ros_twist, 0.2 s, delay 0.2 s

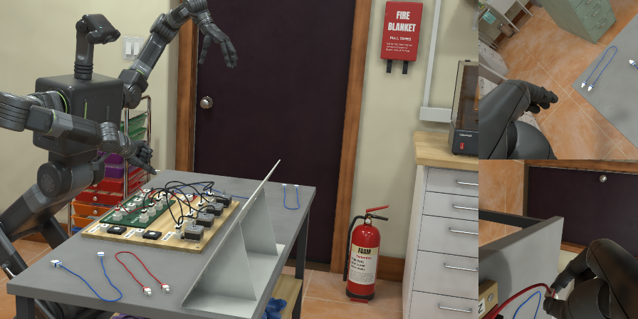R 376 -61 929, 61 50 -61, -65 76 -2, 0, tips 16 36 125, 16 58 126, 6 45 64, -10 43 57, -22 41 52. L 405 267 1261, 0 0 -100, -100 0 0, 96, tips 15 12 123, 21 -106 124, 4 -106 125, -13 -107 122, -28 -104 102. Base. Camera 1560 -1706 1498, -45 86 -25, 88 48 5

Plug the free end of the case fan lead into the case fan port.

right_twist: {linear: {x: 0.038, y: -0.137, z: 0.139}, angular: {x: -0.77, y: -0.53, z: 0.63}}
right_gripper: {position: 0.000}
right_thumb: {thumb_x: 0.000, thumb_y: 0.000, thumb_z: 0.000}
right_index: {index_x: 0.000, index_y: 0.000, index_z: 0.000}
right_middle: {middle_x: 0.000, middle_y: 0.000, middle_z: 0.000}
right_ring: {ring_x: 0.000, ring_y: 0.000, ring_z: 0.000}
right_little: {little_x: 0.000, little_y: 0.000, little_z: 0.000}
left_twist: {linear: {x: 0.000, y: 0.000, z: 0.000}, angular: {x: 0.00, y: 0.00, z: 0.00}}
left_gripper: {position: 0.096}
left_thumb: {thumb_x: 0.000, thumb_y: 0.000, thumb_z: 0.000}
left_index: {index_x: 0.000, index_y: 0.000, index_z: 0.000}
left_middle: {middle_x: 0.000, middle_y: 0.000, middle_z: 0.000}
left_ring: {ring_x: 0.000, ring_y: 0.000, ring_z: 0.000}
left_little: {little_x: 0.000, little_y: 0.000, little_z: 0.000}
cmd_vel: {linear: {x: 0.000, y: 0.000}, angular: {z: 0.00}}
